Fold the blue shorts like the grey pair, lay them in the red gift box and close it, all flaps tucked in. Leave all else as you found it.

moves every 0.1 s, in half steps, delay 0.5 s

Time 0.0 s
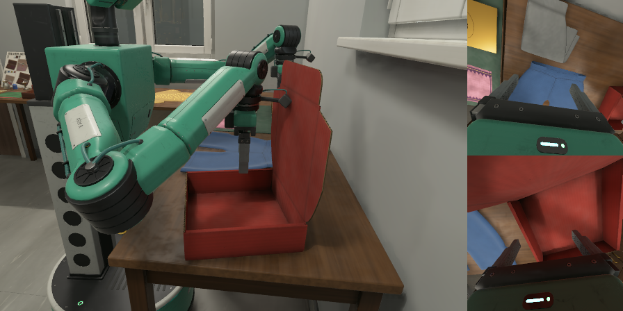C523 R507572412500600500500500400110e455556346 L543557511500600500500500400110e501540585

R497498501 L497498501
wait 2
Re499494502 L499500504e499498502
hold
R499500502e496486499 L497500501e499492502
Re494484498 Le499490504
Re492482499 Le497488503
Re492480499 Le497488503
R497498503e490476499 Le496486505
Re490476499 Le496486505
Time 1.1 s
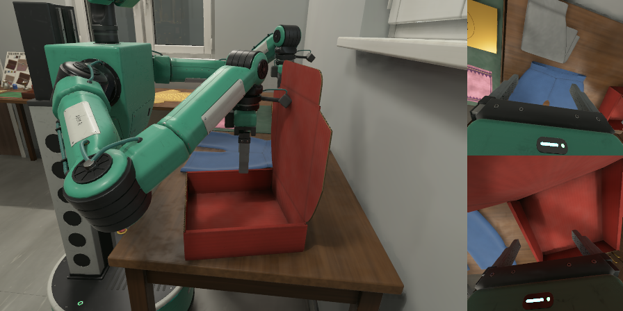C523 R507572412500600500500500400110e454554346 L543557511500600500500500400110e501539585

Re490474499 Le496482505
Re492472499 Le496482505
Re492474499 Le494484504
Re492474499 Le495482502
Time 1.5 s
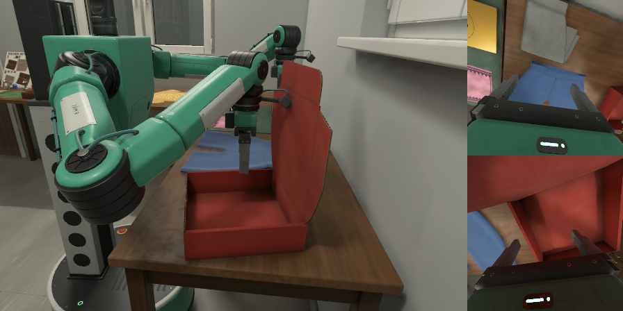C523 R507572412500600500500500400110e452549345 L543557511500600500500500400110e500536586

Re492472499 Le495482502
Re494472500 Le495482502
Re494474500 Le495482502
Re493476502 Le495482502
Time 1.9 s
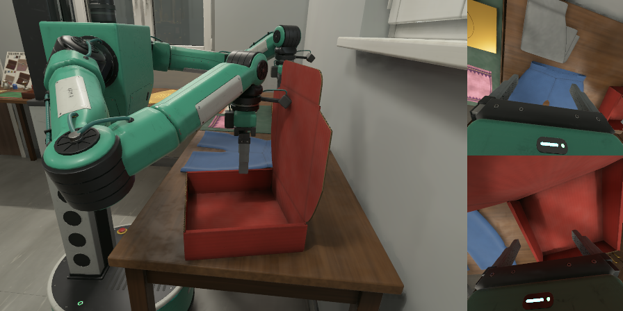C523 R507572412500600500500500400110e449543344 L543557511500600500500500400110e499532587

Re495474502 Le495480502
Re495472502 Le495480502
Re495472502 Le496480501
Re497476503 Le496482501
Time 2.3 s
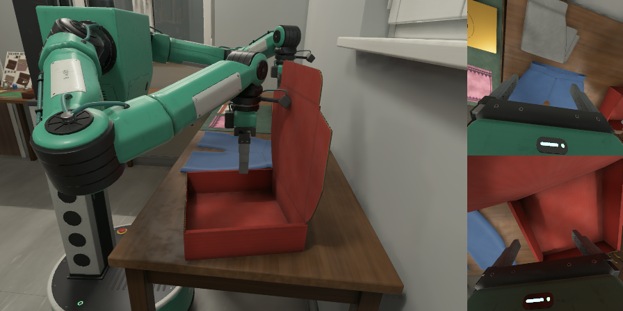C523 R507572412500600500500500400110e447536344 L543557511500600500500500400110e498528588

Re499482504 Le496486501
R497496501e499488502 L499496504e498490499
Re501492503 Le498492499
L497496501
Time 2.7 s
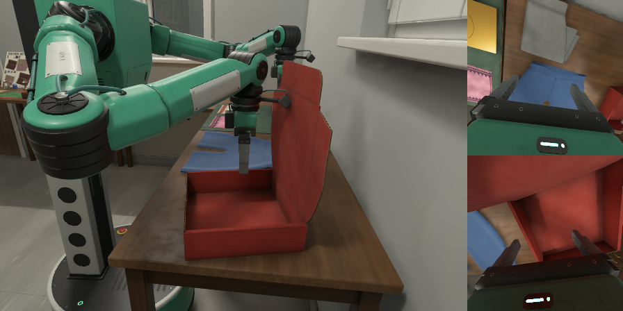C523 R507572412500600500500500400110e445530344 L543557511500600500500500400110e497523589

Re503496503 Le499496497
hold
hold
hold
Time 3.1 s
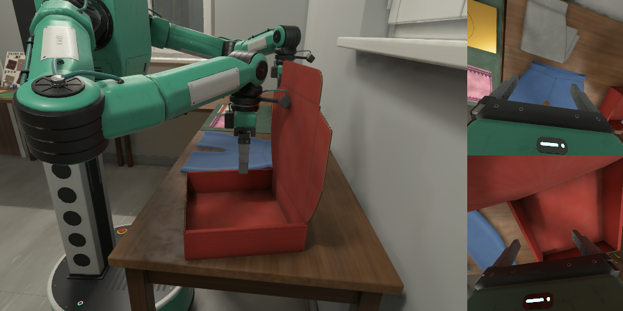C523 R507573412500600500500500400110e444527344 L544557511500600500500500400110e496521589

hold
R488496515500500500496 L495502490500500500496
R475496527500502500489 L493506476500502500490
R467498533 L491510467
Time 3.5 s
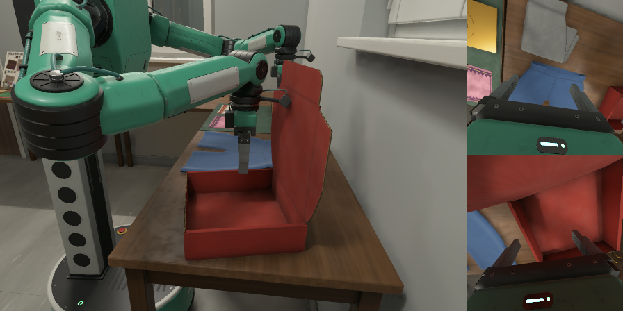C523 R507572412500600500500500400110e444526344 L543557511500600500500500400110e496520589

R463500538500502500493 L490512462500502500493
R461500544500502500500 L489516458500504500500
R458498547500502500491 L488518455498504499492
R457498549500504500500 L488520455
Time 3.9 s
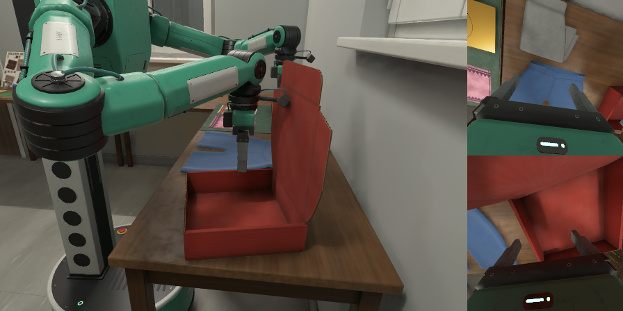C523 R505572415500600500499500400099e444527345 L543558509500600500499500400100e497521587

R455500550500504500490 L486522455501504498491
R454504552 L487526453
R456506552500502500491 L486532455500504500491
R457506550500504500500 L487534459498504499500
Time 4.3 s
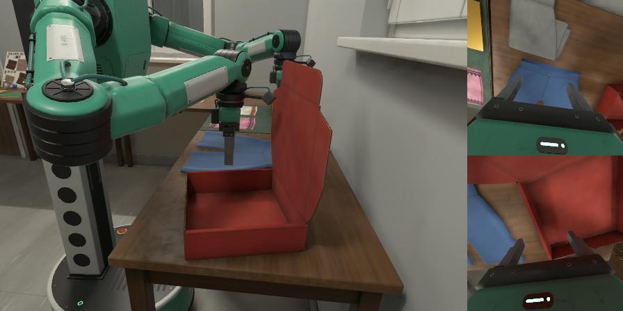C523 R496573425500600500497500400083e446530346 L541562498499600500497500400085e498523580

R457506550500504500493e526522528 L486534461498504499492
R457508549500504500500e531512526 L486536463e501512468
R462512546500502500494e532504524 L485536465500504500494
R466520543500502500500 L485536469
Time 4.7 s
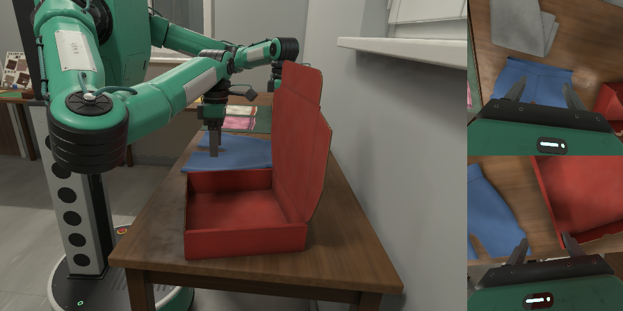C523 R487574434500600500495500400064e450535351 L539568489500600501494501400067e499526572

R466530541500502500496 L484540473498502499494
R470540538 L486540478
R473542535500502500496 L488540481500502500496
R477542530 L489538483
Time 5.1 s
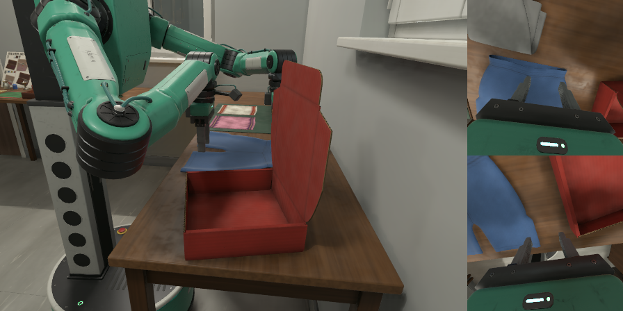C523 R479576445501600500492500400051e456538357 L536576480500600500492500400053e499529565

R478542526500502500497 L488534485500500500497
R482538521 L489530490
R487528519 L492524493499502497500
R492516512 L495512496
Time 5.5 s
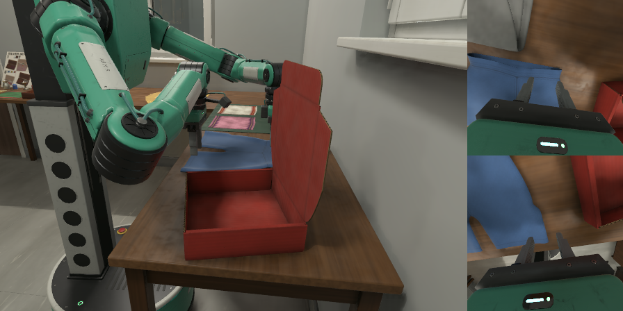C523 R472584453500600500491500400043e458546363 L533586475500600500490500400043e497534560

L498502499500500500500
R497498501
L497498501
hold
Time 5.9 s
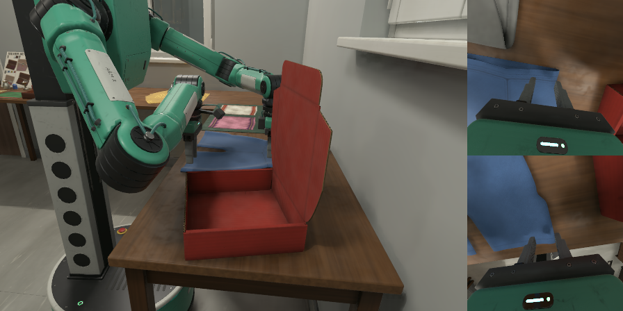C523 R469593458500600499490499401040e457551367 L531593472500600500490500401040e495538558

hold
L499496504
R497496503 L496496505
hold
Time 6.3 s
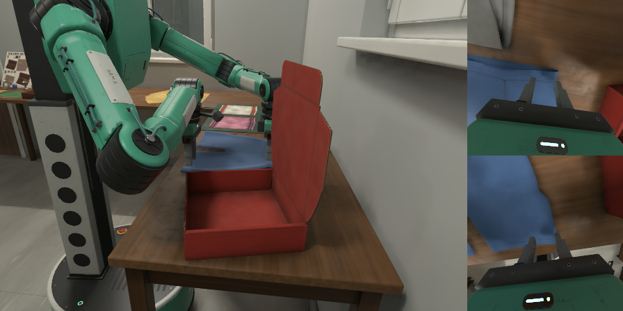C523 R468594458500600500490500401040e457552367 L531594471500600500490500401040e495538557

hold
hold
R499506502 L500504500
R499514502 L502512501
R500518500 L502518501
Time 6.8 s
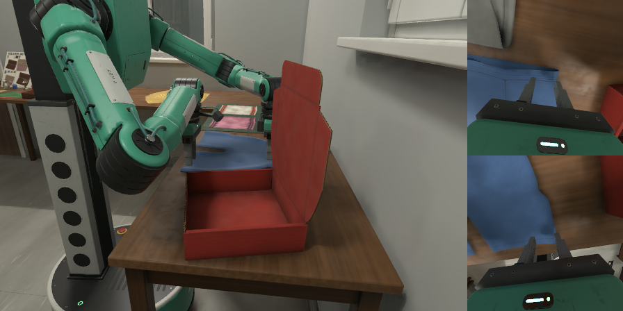C523 R468593458500600500490500401040e457552368 L531593472500600500490500401040e495538558

R499518502502500501500 L502518501
R499516502 L501516503
R499514502 L501514503
R499508502
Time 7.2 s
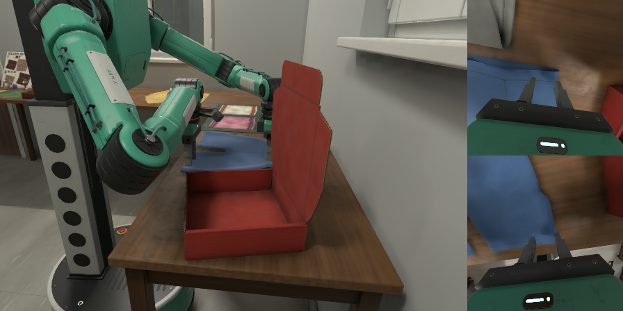C523 R468595458500600500490500401040e456552368 L531595471500600500490500401040e495538557

L497500501
R497498501
hold
hold
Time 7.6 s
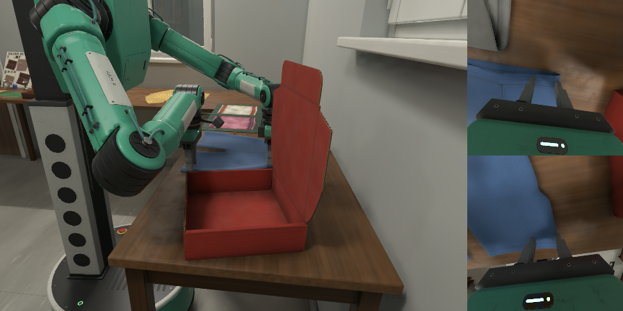C523 R469599458500600500490500401040e455553367 L532599472500600500490500401040e494540557

R499500502 L499502502498500499500
R499504502 L499504502
R497504501 L497504501
R497504501 L497504501
R497504501 L497504501
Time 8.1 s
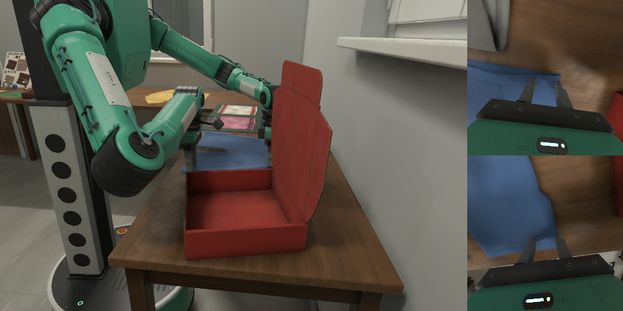C523 R469599458500600501490501401040e455553367 L532599471500600500490500401040e494540556

R497504501 L497506501
R497504501
L497504501
hold
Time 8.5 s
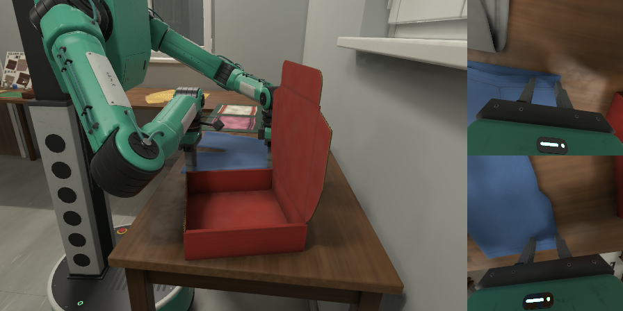C523 R469600458500600501490501401040e454553367 L532600471500600499490500401040e494541557

R497504501499502502493 L497504501500500500493
R499504504 L499504504
R499504504498500499495 L498504506500500500490
R499504504 L498504506500500500496
R499502504500500500494 L498504506500500500497
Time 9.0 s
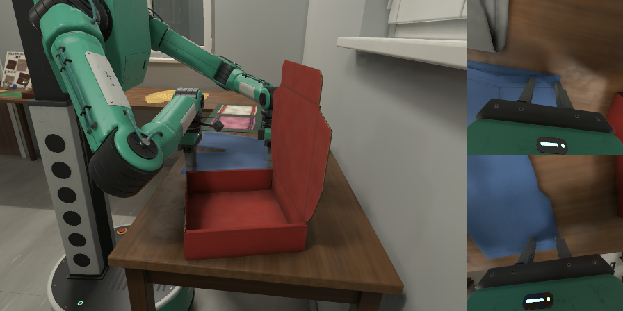C523 R469601458500600501490501401040e454553367 L532600471500600500490500401040e494541556

R498504506 L500504506
R498504506499500502495 L500504506500500500490
L500504506
R499502504500500500495 L499504508500500500493
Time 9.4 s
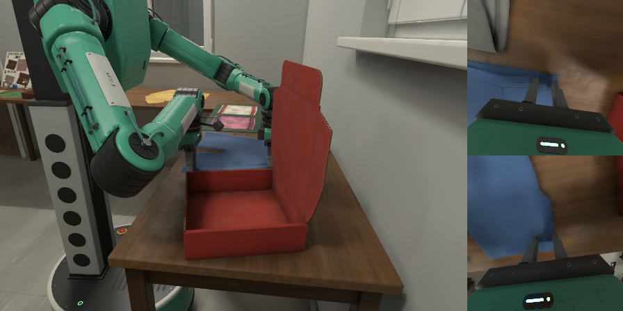C523 R469601459500600500489500401029e455554368 L532600472500600500489500401029e494541557

R498504506
R498504506498500499495 L500506506500498500496
R498504506 L499506508
R498504506499500502496 L499506508500500500497
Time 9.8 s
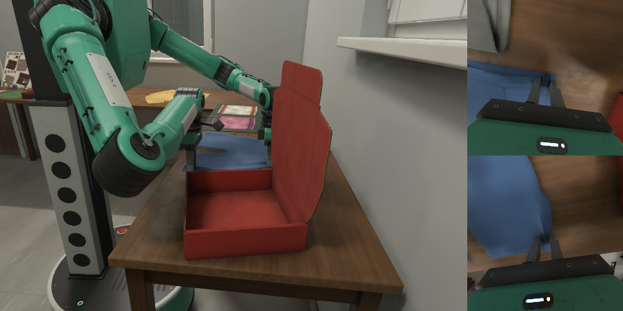C523 R469601459500600500489500401019e455554368 L532600472500600500489500401020e494541557

R498504506 L501504509
R498504506 L501506509
R498504506 L500506511
R498502506
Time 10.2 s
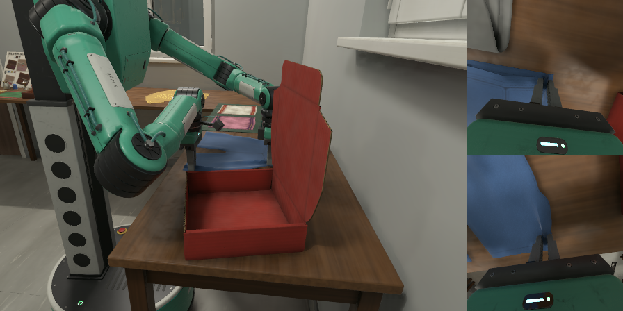C523 R469601460500600500489500401010e456554369 L532600473500600499490499401010e494541558

R498504506 L499504508
L500504506
hold
hold
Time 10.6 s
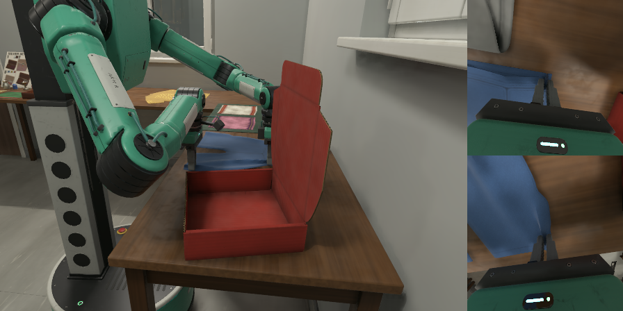C523 R469601461500600500489500401007e456555370 L532600474500600499489499401007e494541559

hold
R497492503500498500500 L500500506
R499480504 L500494506
R498470506500498500500 L500488506
R497464508500498500490 L498482506
R498460512 L498478506
